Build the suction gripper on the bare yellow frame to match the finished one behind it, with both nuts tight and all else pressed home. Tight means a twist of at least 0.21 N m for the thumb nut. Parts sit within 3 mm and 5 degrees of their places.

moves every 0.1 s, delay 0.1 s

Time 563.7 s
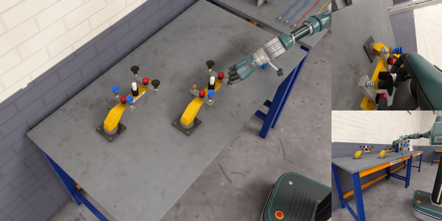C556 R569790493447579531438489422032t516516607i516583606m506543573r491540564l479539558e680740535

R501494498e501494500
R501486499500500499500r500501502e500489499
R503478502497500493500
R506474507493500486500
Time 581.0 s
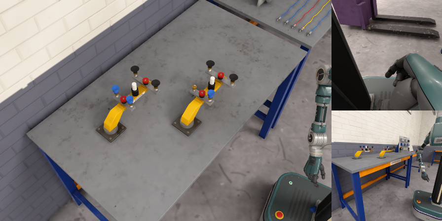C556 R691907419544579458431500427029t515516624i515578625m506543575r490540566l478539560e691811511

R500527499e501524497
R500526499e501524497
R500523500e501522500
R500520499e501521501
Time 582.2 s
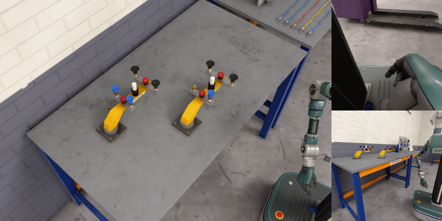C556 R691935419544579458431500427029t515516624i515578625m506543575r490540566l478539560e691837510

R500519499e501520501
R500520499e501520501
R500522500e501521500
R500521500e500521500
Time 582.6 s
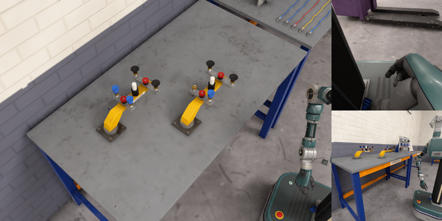C556 R691945419544579458431500427029t515516624i515578625m506543575r490540566l478539560e691848510

R500521499e500521500
R500521499e500521500
R500520499e501521501
R500517500e501519503
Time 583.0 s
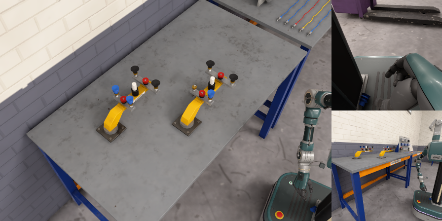C556 R691954419544579458431500427029t515516624i515578625m506543575r490540566l478539560e691857511

R500512500e500514504
R501506500e500508502
Re500502500
R500501499
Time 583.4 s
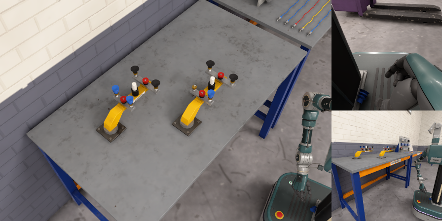C556 R691958419544579458431500427029t515516624i515578625m506543575r490540566l478539560e691861512

hold
hold
hold
R503505498500499500500t500501500
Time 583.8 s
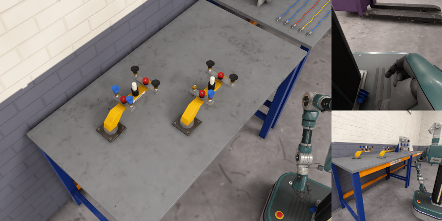C556 R691958419544579458431500427029t515516624i515578625m506543575r490540566l478539560e691860511

R506511496500498500500t500506500i500495500m500500499r500500499l500500499
R510518494500497500500t500503500i500498500m499500500r499500500
R513523493500497500500t500503500i500498500r499500500
R515525492500496499500t500499500r500500501l501500500
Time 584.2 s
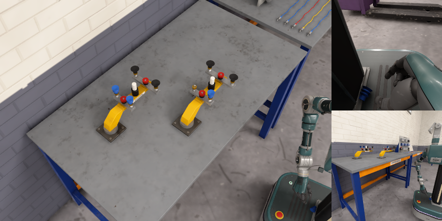C556 R695965417546579459434500425024t515520624i515575625m506543574r489540566l478539559e691865506

R514524492500496500500
R510520494500497500500m501500500
R508514496501498500500
R504507497
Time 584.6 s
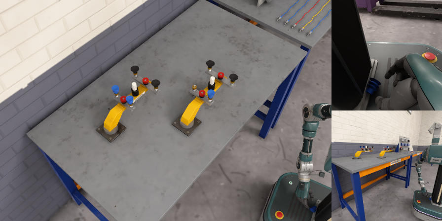C556 R699973415548578461437500422025t515519624i515575625m506543574r490540566l479539559e691870500

hold
R500501500500500500500
hold
hold
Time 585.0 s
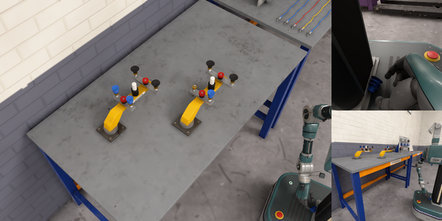C556 R700974414548579462438500422025t515519624i515575625m507543574r490540566l479539559e691871499

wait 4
R500501500
hold
R500500500
hold
R501501499
R503503496
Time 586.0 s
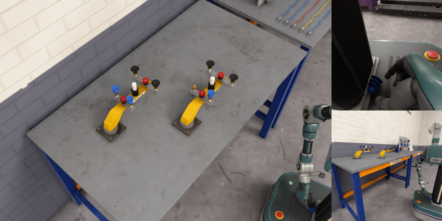C556 R700974414548579462438500422025t515519624i515575625m507543574r490540566l479539559e691871498

R505505493
R507506492
R506506493
R505504494
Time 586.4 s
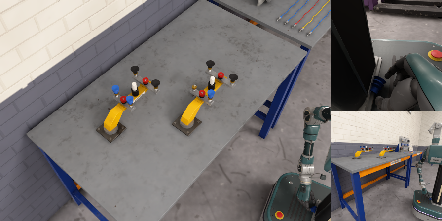C556 R702976412549579462438500422025t515519624i515575625m507543574r490540566l479539559e693872496

R503503496
R502502498
R501501498
hold
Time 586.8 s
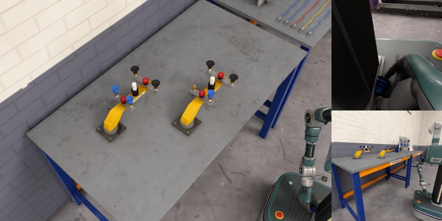C556 R704977411548579462438500422025t515519624i515575625m507543574r490540566l479539559e694874494

hold
hold
Rt500505500i500496500
R500500500500499500500
Rt500505500i500496500
